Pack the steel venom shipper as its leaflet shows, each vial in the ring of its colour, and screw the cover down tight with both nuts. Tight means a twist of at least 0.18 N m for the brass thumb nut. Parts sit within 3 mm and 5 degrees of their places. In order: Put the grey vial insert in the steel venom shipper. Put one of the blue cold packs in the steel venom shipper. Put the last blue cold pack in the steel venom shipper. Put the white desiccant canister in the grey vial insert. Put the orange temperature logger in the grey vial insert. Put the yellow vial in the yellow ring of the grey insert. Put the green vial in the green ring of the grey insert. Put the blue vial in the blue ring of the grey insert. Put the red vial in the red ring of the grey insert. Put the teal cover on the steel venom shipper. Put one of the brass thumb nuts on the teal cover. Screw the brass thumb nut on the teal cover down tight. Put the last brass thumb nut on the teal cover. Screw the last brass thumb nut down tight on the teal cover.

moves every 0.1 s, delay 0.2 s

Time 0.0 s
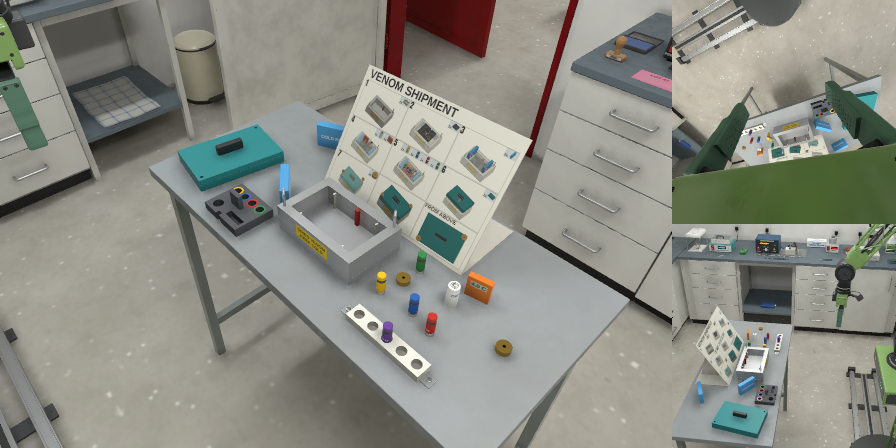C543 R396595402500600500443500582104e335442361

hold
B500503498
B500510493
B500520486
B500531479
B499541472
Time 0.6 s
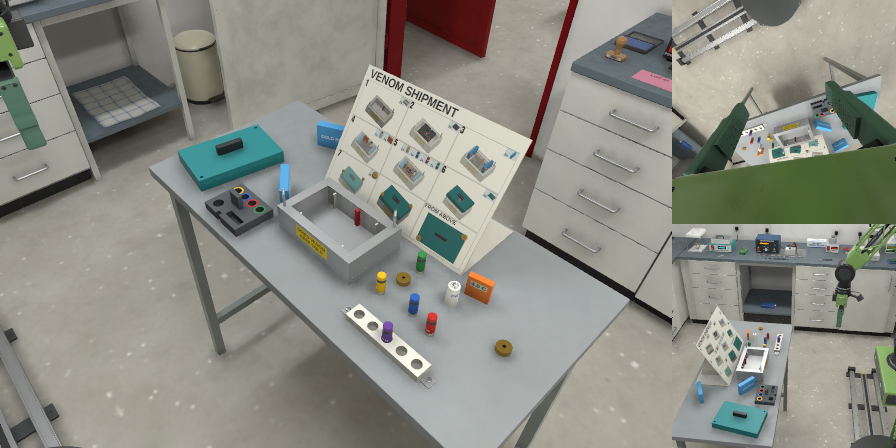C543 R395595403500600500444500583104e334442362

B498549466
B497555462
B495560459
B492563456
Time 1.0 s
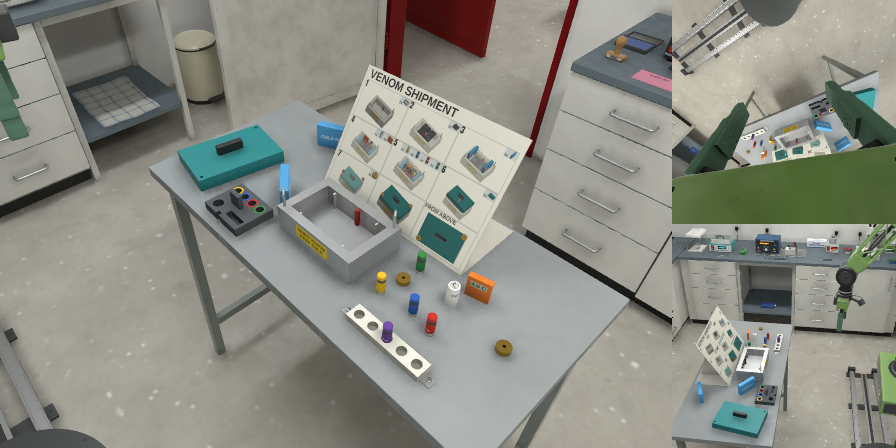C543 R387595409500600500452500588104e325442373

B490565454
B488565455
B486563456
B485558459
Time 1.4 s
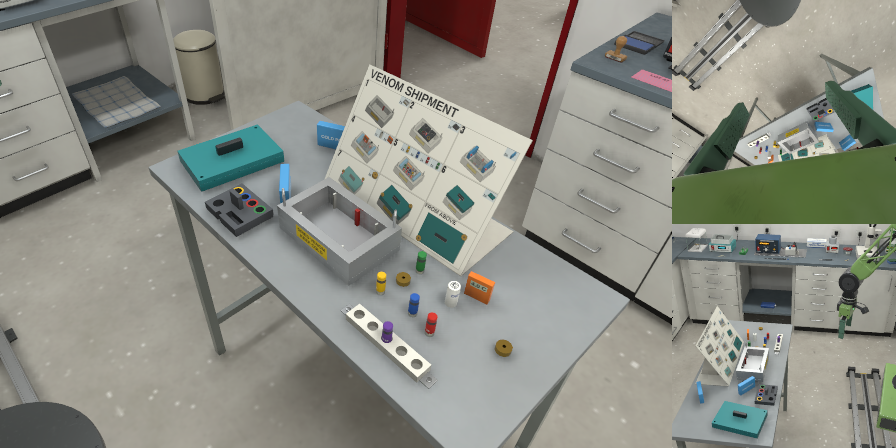C543 R374595418500600500464500593104e308442390

B485552462
B486546466
B487538472
B488529479
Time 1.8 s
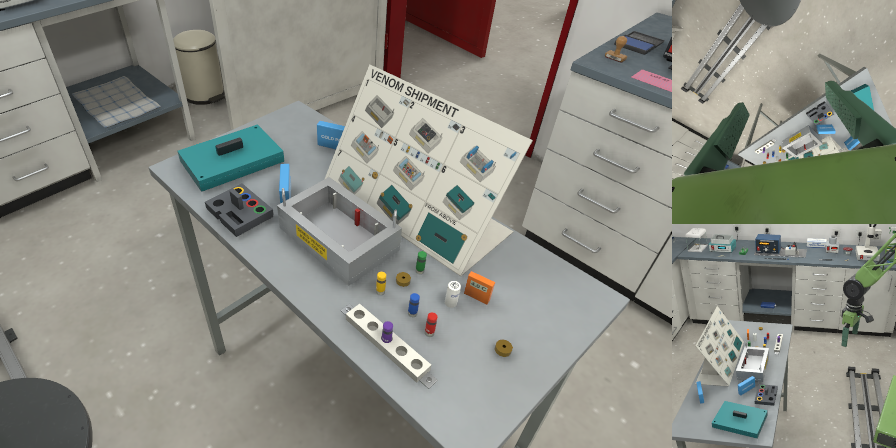C543 R360595426500600500476500597104e289442410

B492519485
B496510492
hold
hold
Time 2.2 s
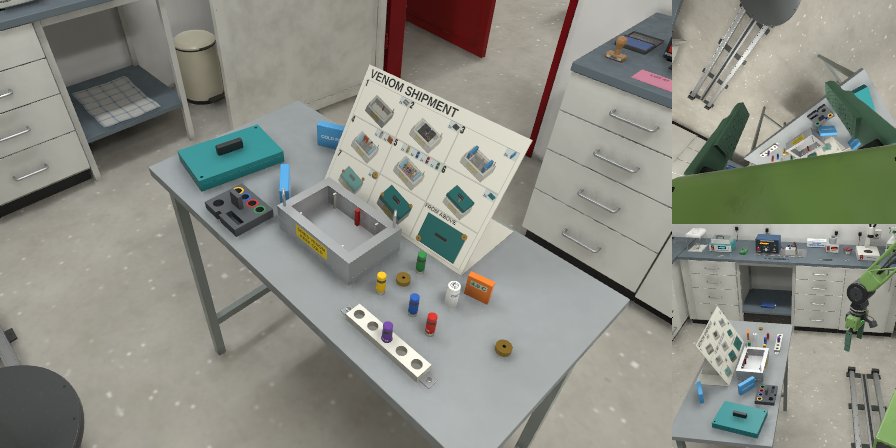C543 R355595429500600500481500598104e283442415

hold
hold
hold
R500499500500500500460
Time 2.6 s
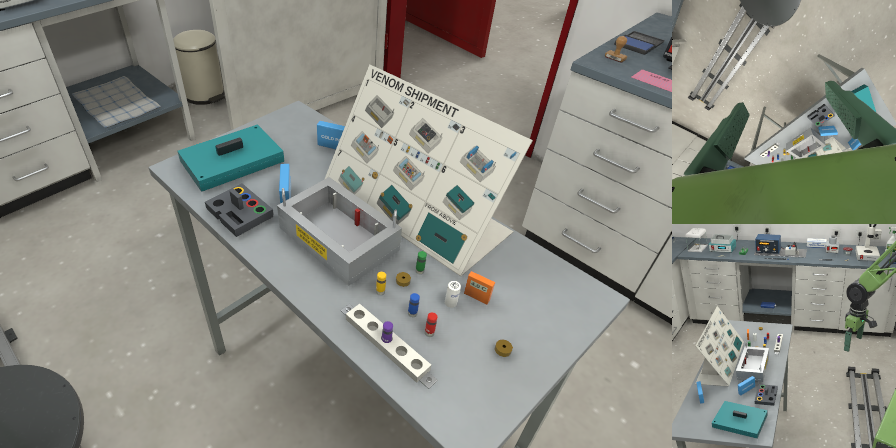C543 R355595429499600500481500598104e283442416

R502498501500499500460
R510495506500493498460
R520495512501487496460
R535501520501477494460
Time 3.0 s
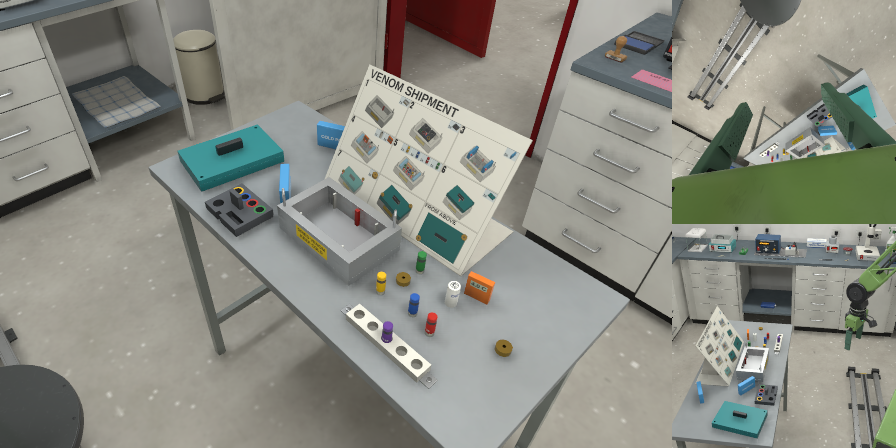C543 R355594429500600500479500598086e283442416

R548507526500469492462
R555514530499465491500
R555519531499464492500
R554523531498464493500
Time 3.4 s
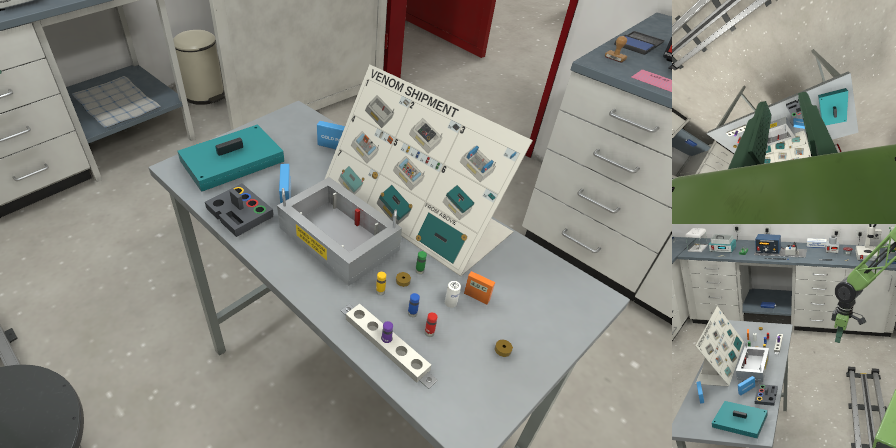C543 R372595439509600502445503584030e292443419

R554526531497464494500
R551529530496465495500
R549532529496466497500
R548535528495467498500
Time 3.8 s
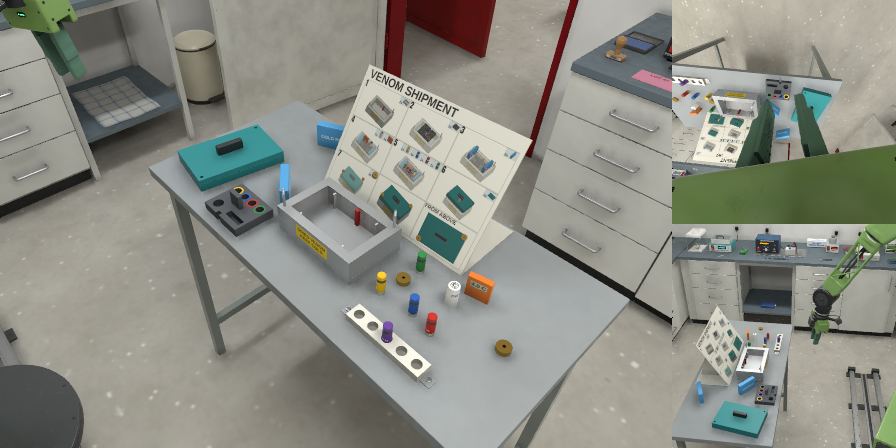C543 R394605452516599505411512544027e317448427

R546538527495469500500
R543541525495470501500
R541544524495471502500
R537547522496473503500
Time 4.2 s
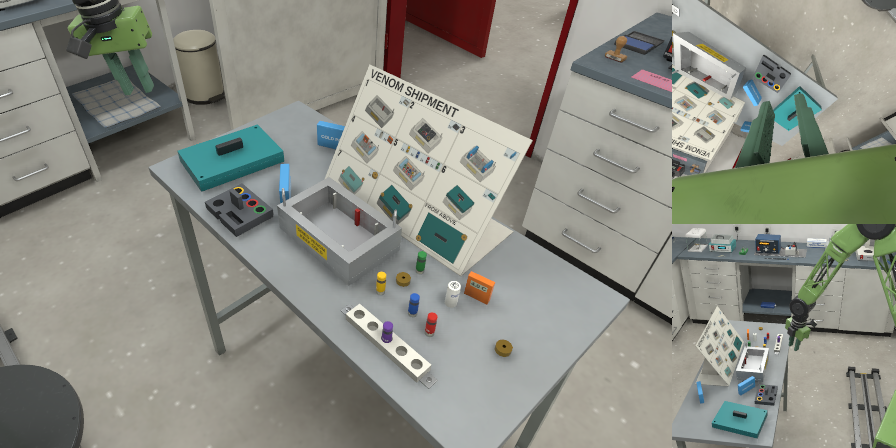C543 R414620464514599505401514497027e343459438

R534550520496475504500
R532553518497477504500
R528555517497480504500
R523558513498483503500
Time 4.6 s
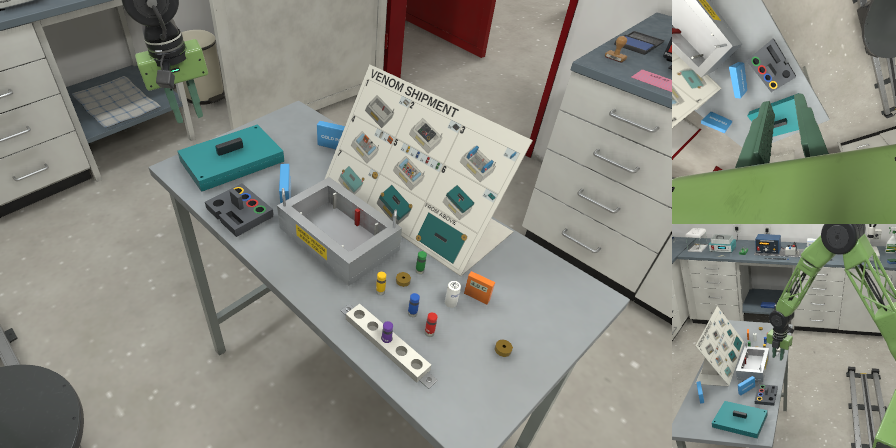C543 R431644474506600502411506455027e374480452

R519560511499486503500
R515559508499490502500
R510555506499493501500
R505545503500496500500
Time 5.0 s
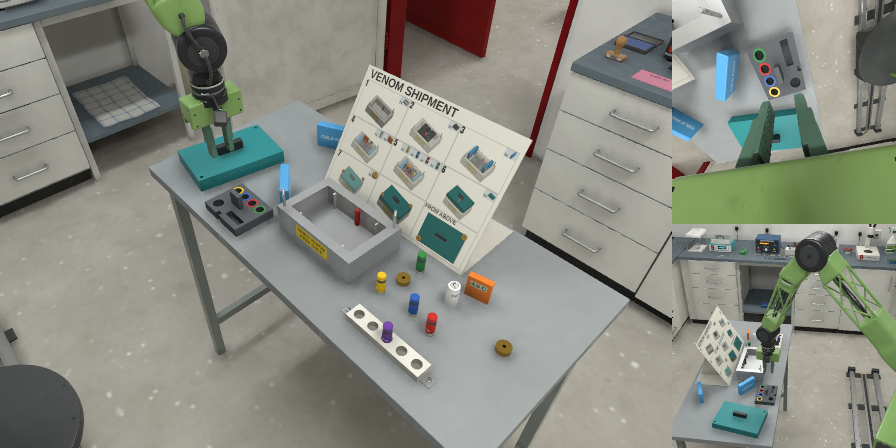C543 R439666478501600500421501438027e390496459

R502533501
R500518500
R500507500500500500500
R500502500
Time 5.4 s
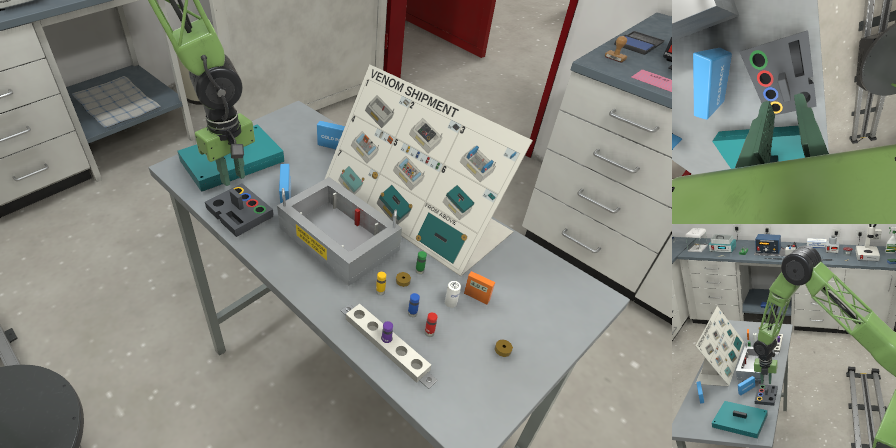C543 R441683479500600500425500434027e402511464

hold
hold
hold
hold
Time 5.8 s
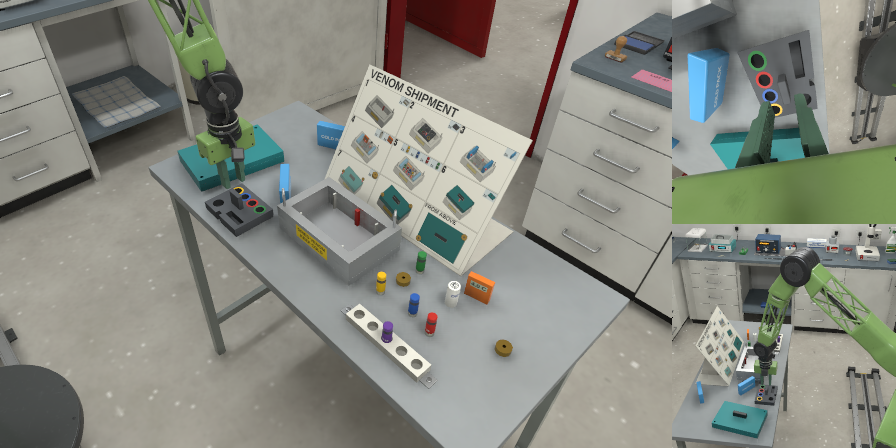C543 R441684480500600500425500434027e403513465

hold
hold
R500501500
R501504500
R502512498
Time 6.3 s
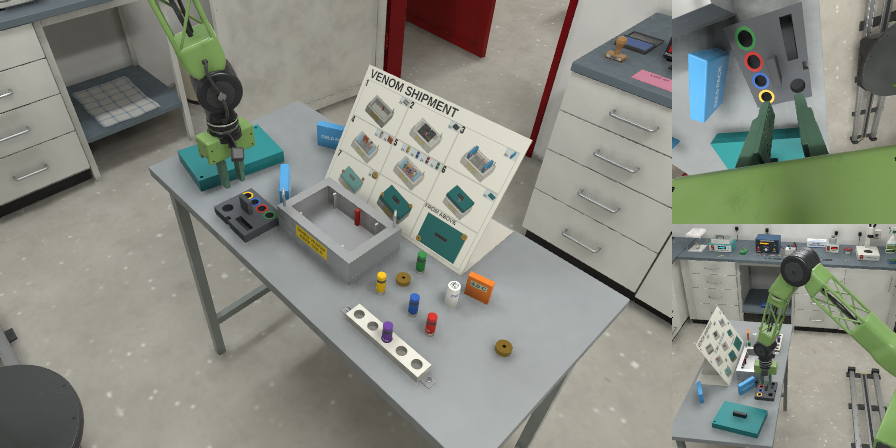C543 R441684480500600500425500434027e403513465

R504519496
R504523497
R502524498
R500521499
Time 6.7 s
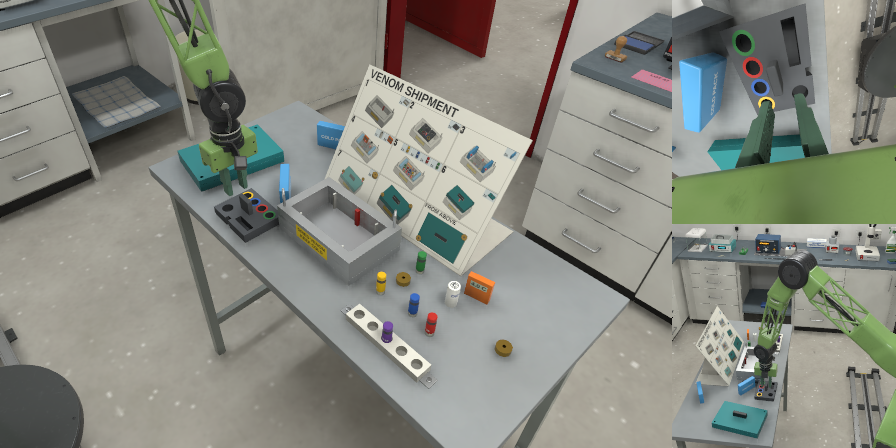C543 R443690479500600500425500434027e406517465

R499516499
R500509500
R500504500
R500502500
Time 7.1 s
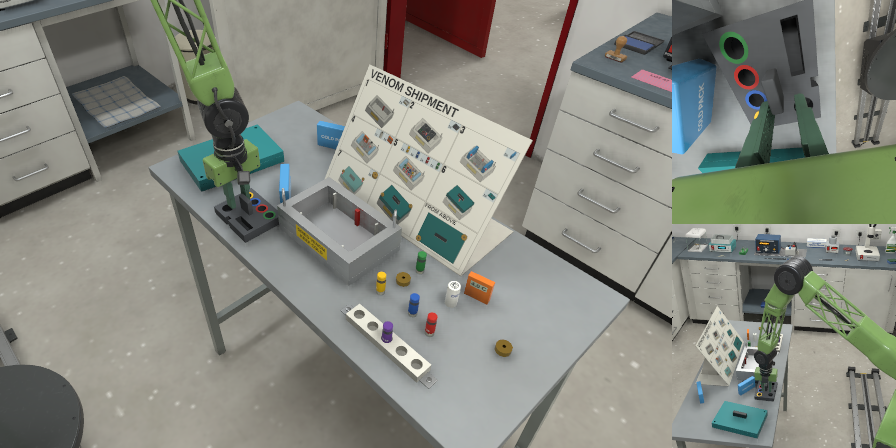C543 R443698478500600500425500434027e410524466

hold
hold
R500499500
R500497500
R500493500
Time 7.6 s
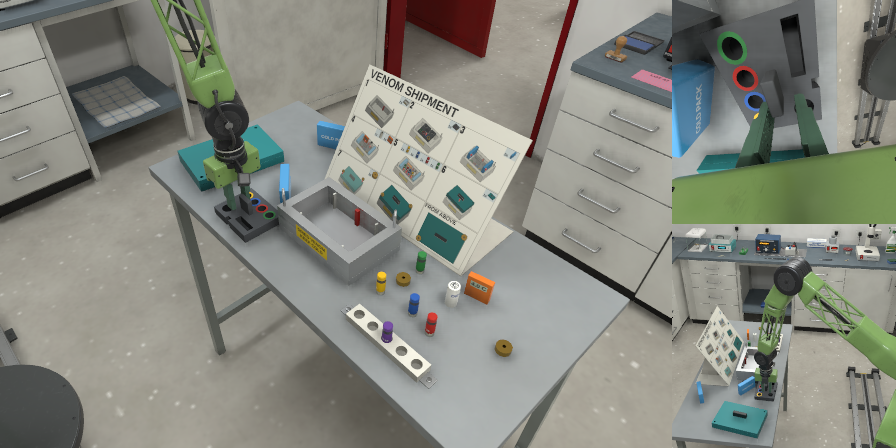C543 R443699478500600500425500434027e411525466

R500488500
R500482500
R500478500
R500476501
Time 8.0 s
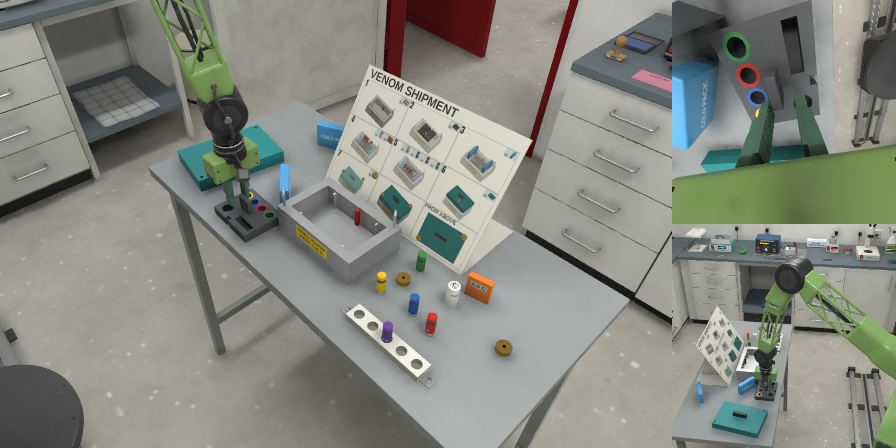C543 R443694478500600500425500434027e408521465

R500476502500501499500
R499481504500501500500
R499490505500501501500
R500498505
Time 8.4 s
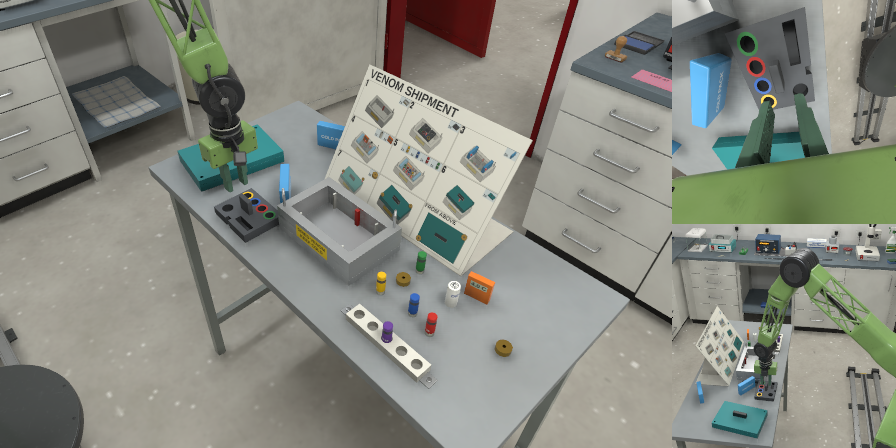C543 R442684479501600500424500435027e403513464

R500501502
hold
hold
hold
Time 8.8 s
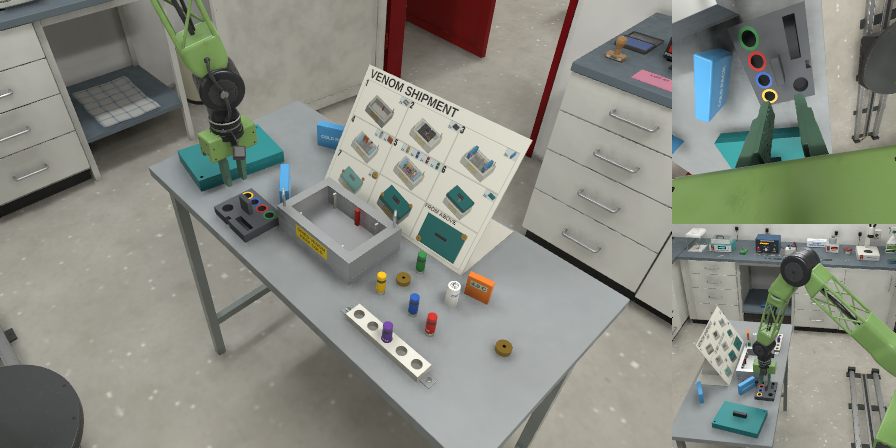C543 R442684480500600500424500436027e403513465

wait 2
R500502500
R500505500
R500512500
R500519500
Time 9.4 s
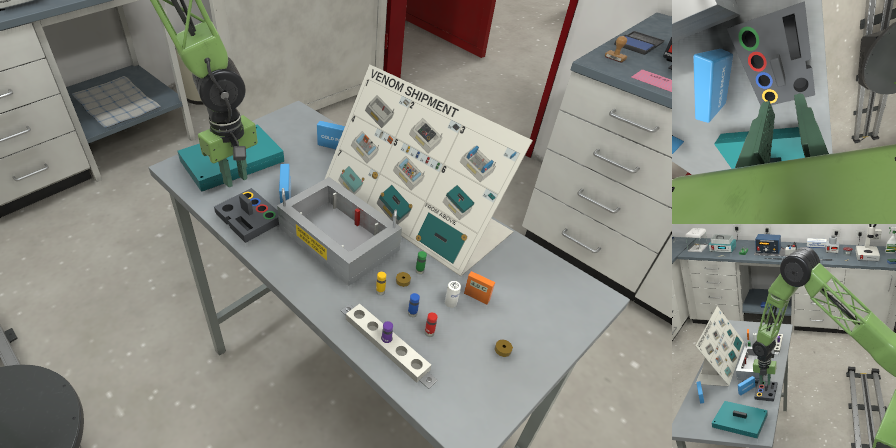C543 R442684480500600500424500436027e403514465

R500524500
R500525500
R500521500
R500517500
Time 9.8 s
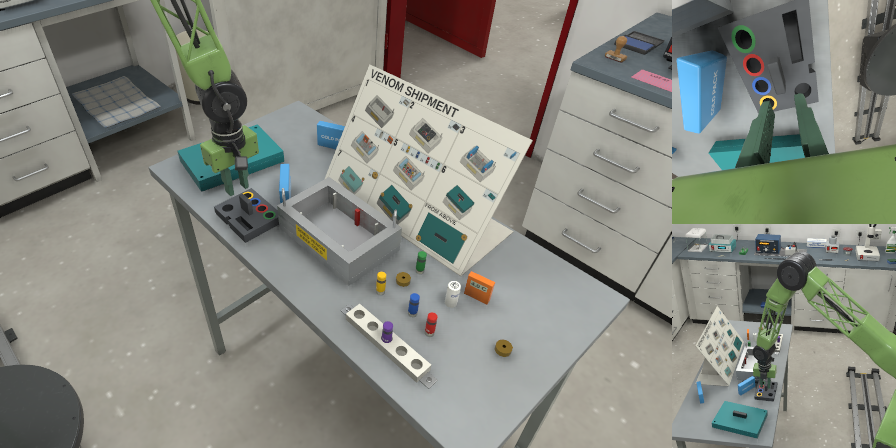C543 R442693480500600500424500436027e408521467

R500510501
R500505500
hold
R500500500
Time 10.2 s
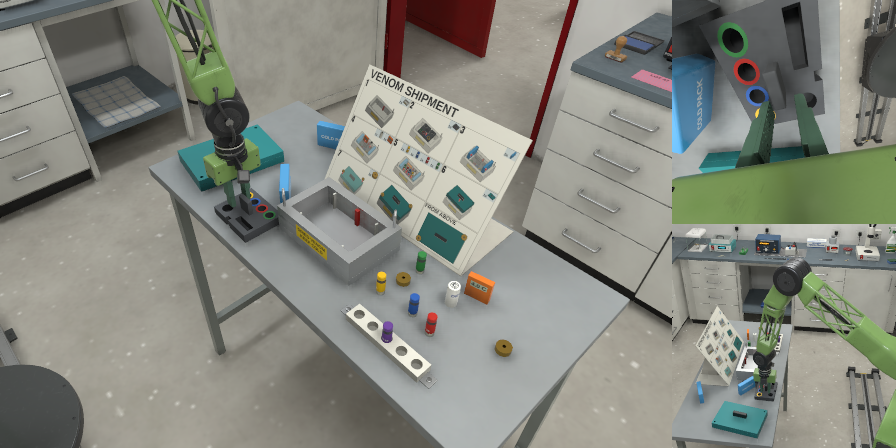C543 R442699480500600500424500436027e410525468

hold
hold
R500500500500500500473
hold
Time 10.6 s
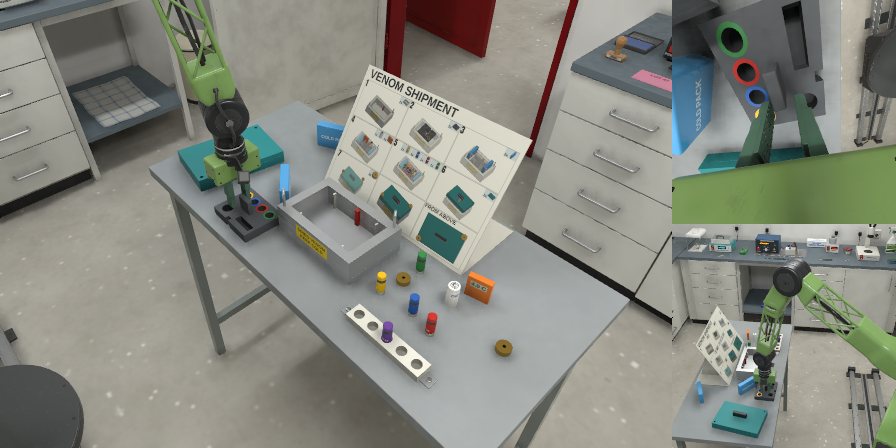C543 R442699480500600500424500436027e410525468

hold
hold
hold
hold
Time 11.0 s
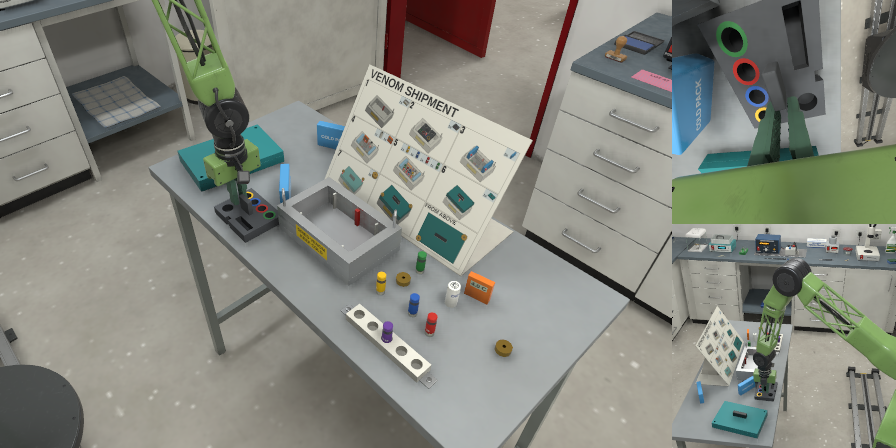C543 R442699480500600500424500436004e410525468

hold
R500498500
R500494500
R500487500
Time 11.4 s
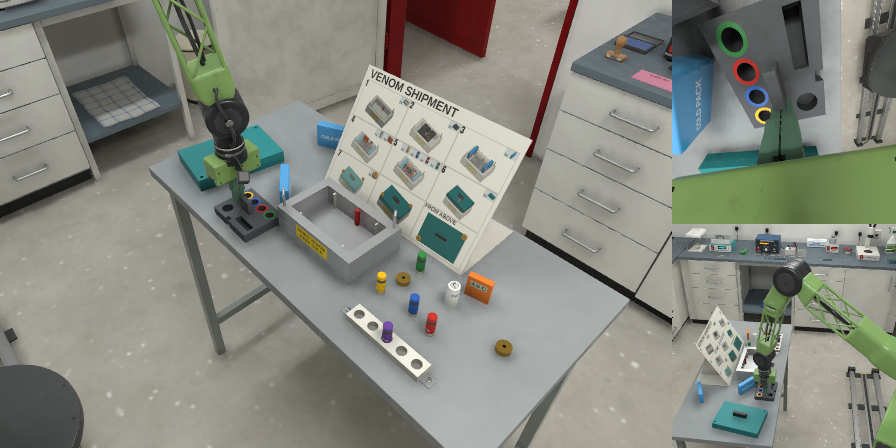C543 R442699480500600500424500436000e410525468

R500479500
R499470500
R499465500
R500471500
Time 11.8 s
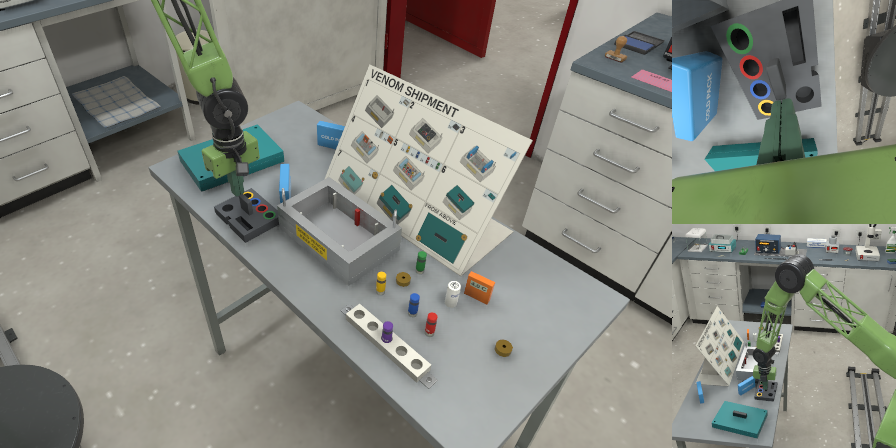C543 R442690480500600500424500436000e406518466

R500482500
R500493500
R500498500
hold
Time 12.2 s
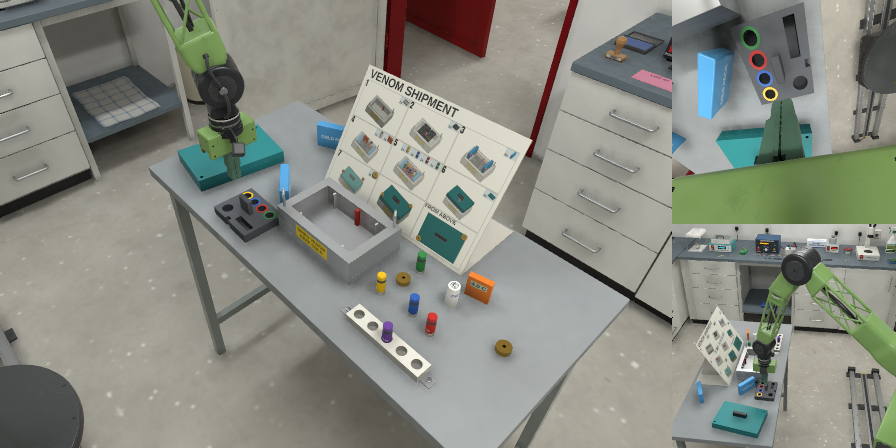C543 R442681480500600500424500436000e402511464

hold
R500500500500500500528
hold
hold
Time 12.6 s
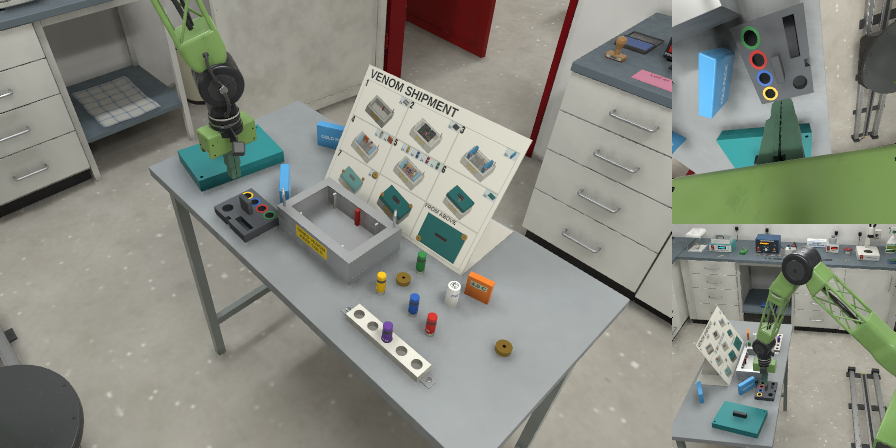C543 R442681480500600500424500436000e402511464

hold
hold
hold
hold
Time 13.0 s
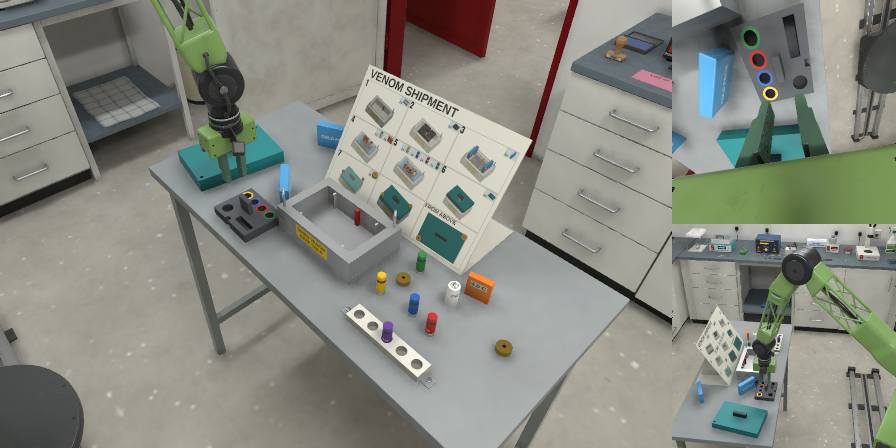C543 R442681480500600500424500436028e402511464

R500499499500500499500
R502498498
R508501492500500498500
R513507487501500497500
R512518486500500500500
R508527489499501502500
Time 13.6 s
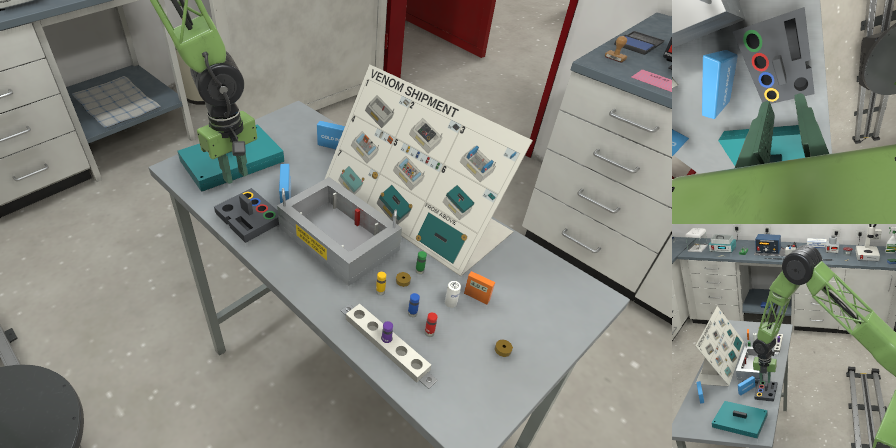C543 R445682478502600500424502435028e403512462

R504531495499500502500
R501528498
R500521500
R500517500
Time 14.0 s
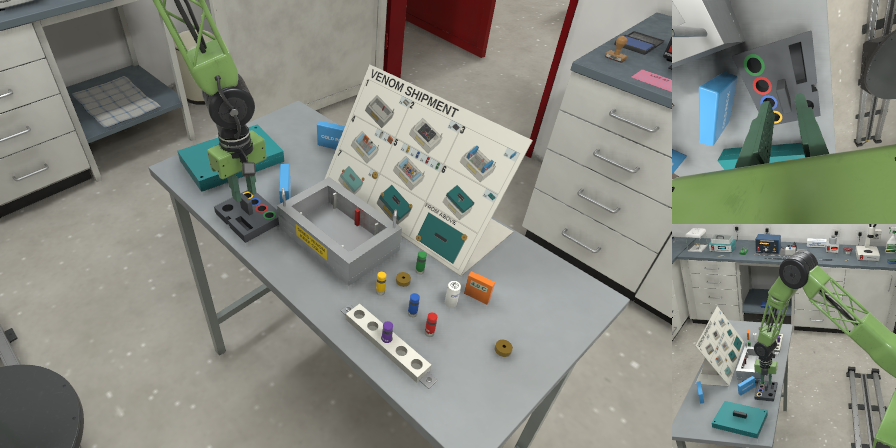C543 R447691475500600500423500436028e409520461

R500509500
R500505500
hold
hold
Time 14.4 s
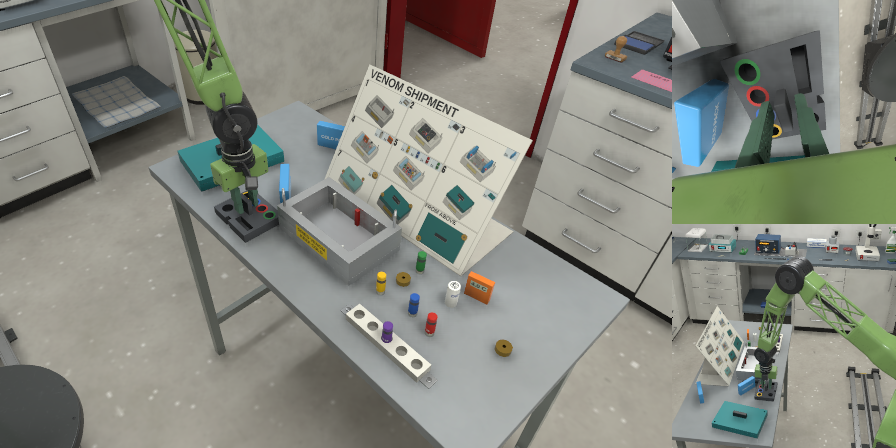C543 R448698474500600500424500436028e413525463

hold
R499499500500500500472
hold
R500500500
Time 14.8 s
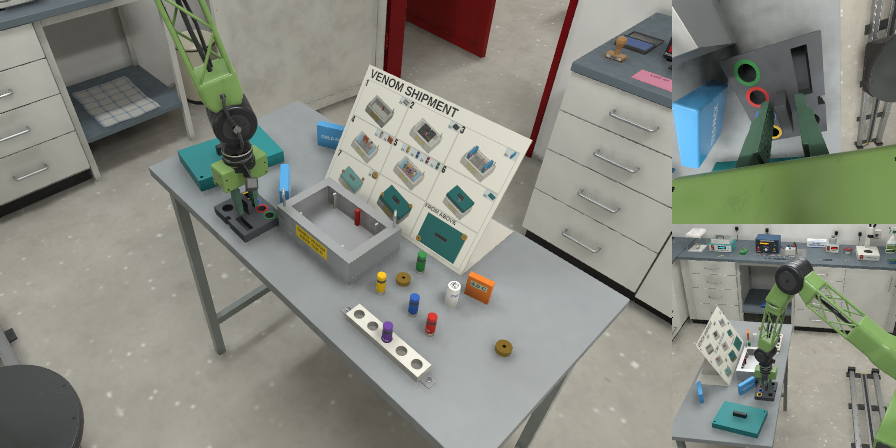C543 R448699474501600500424500436028e413526463

hold
hold
hold
R500500500
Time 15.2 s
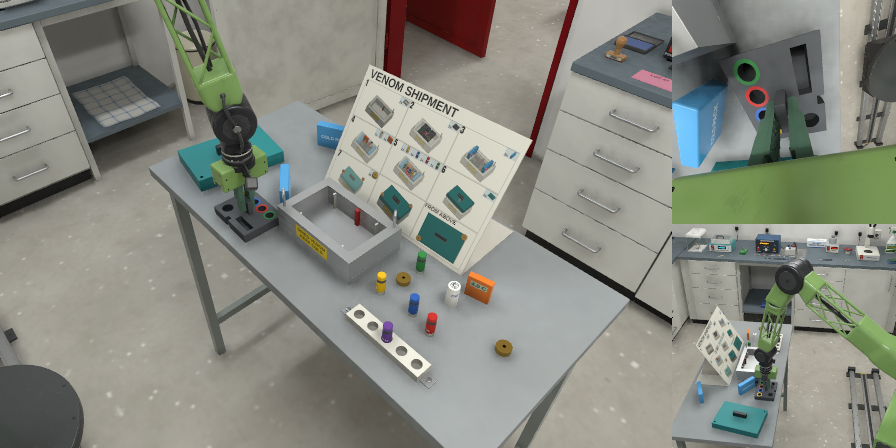C543 R447699474500600500424500436011e413526463

R500498500
R500494500
R500486500
R500478500
R500468500
R500463500
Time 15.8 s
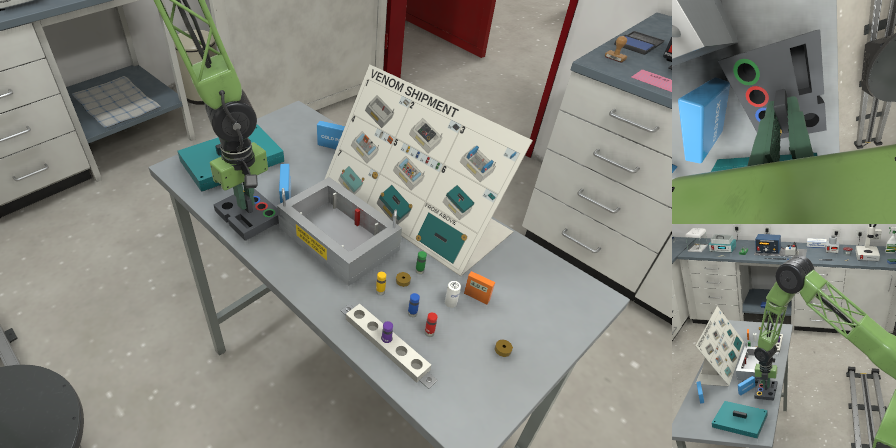C543 R447696474501600500424500436011e411523462

R500470500
R500482500
R500492500
R500497500
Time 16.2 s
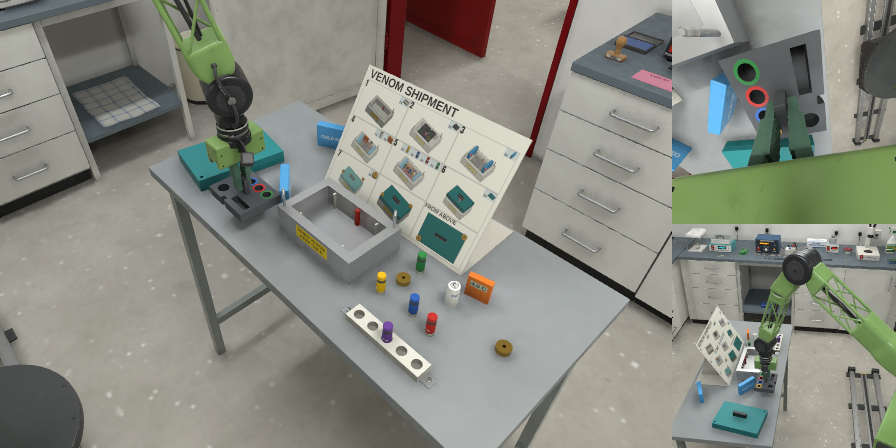C543 R447683474501600500424500436011e405513460

hold
hold
R500496500
R500488500
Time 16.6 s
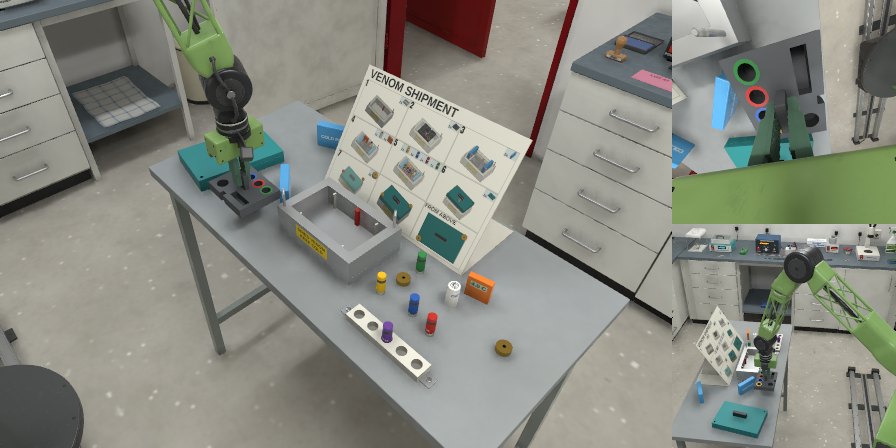C543 R447681475501600500424500436011e403511459

R499469500
R500451500500502500500
R506442498500512500500
R513446496500522500500
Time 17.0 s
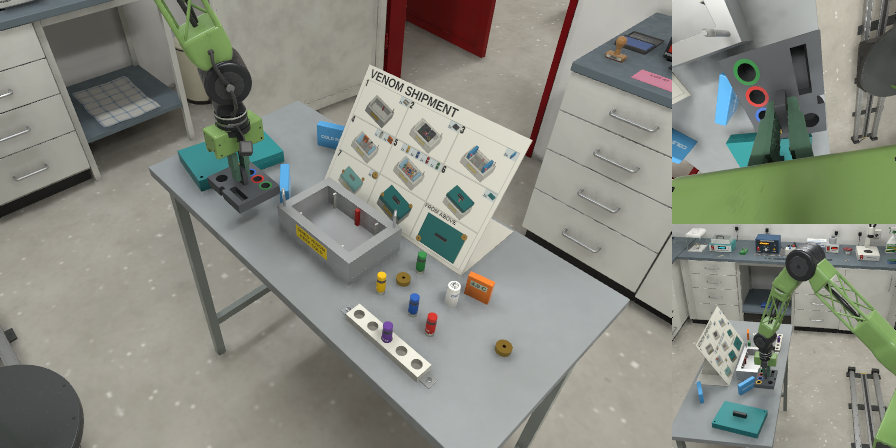C543 R447675475500600500424500436011e400507458

R519458493500532500500
R523468492500538500500
R524479492500541500500
R524484492500541500500
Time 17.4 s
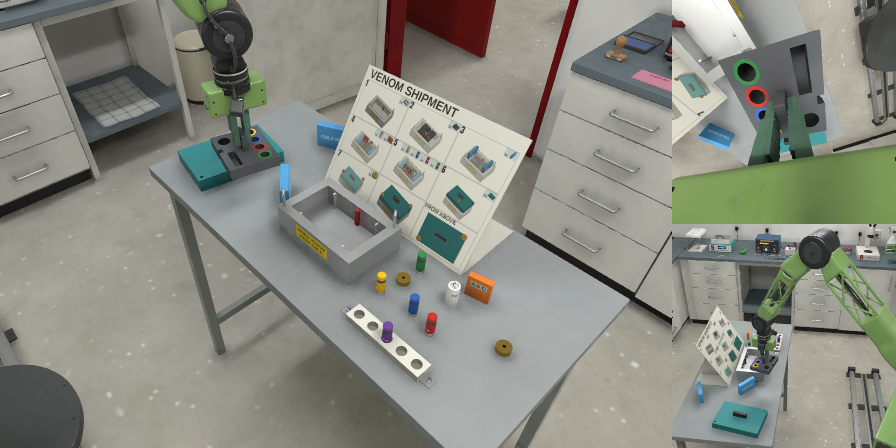C543 R453651472501600499405501468011e389493451

R523486492500541500500
R524489492501541499500
R524492492500541499500
R523494492500540500500
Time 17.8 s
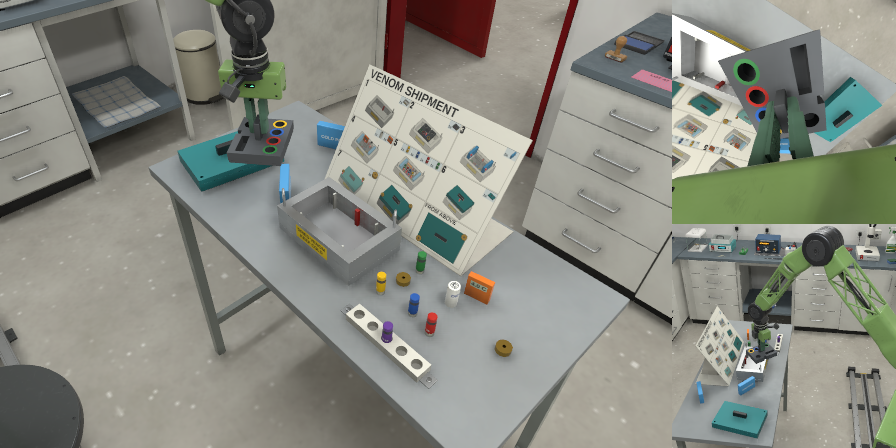C543 R462644469500600499402500521011e390493449

R524496492500540500500
R524497492500541499500
R524498492500541499500
R523500492500541499500
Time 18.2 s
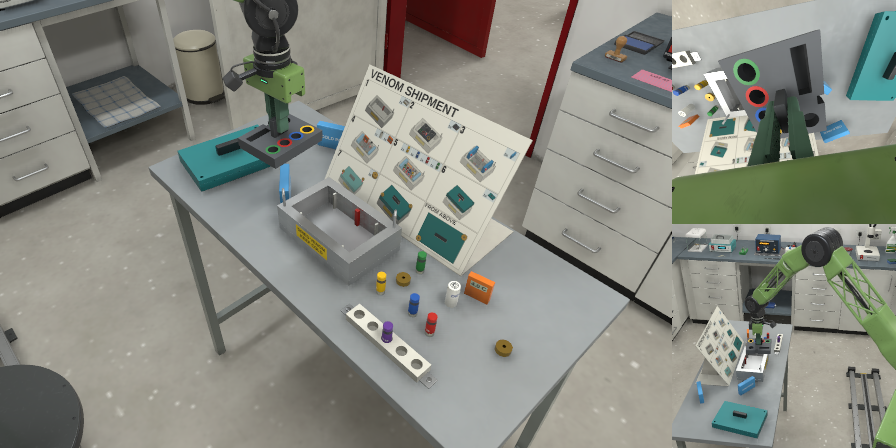C543 R472642466500600499432500573011e394496446

R524503492501541500500
R524504492501540500500
R524506492500540499500
R523509492500541499500
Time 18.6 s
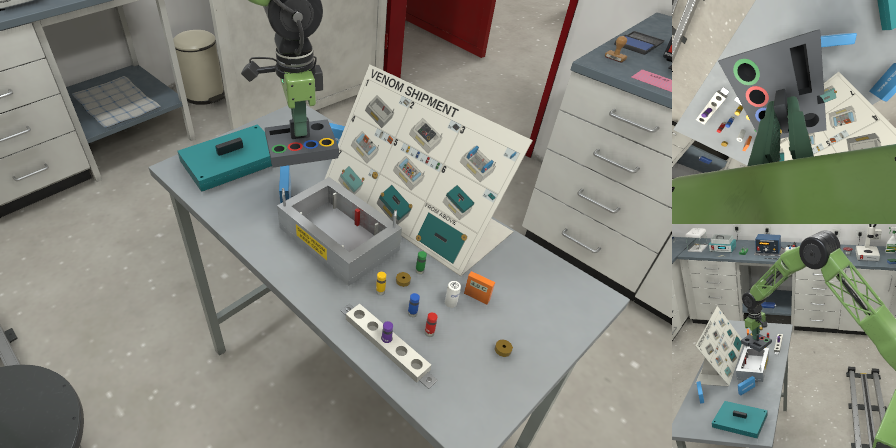C543 R483642463500600500486500599011e399501443

R523514492500541500500
R524519492500540500500
R520533493500533499500
R514545495500525499500
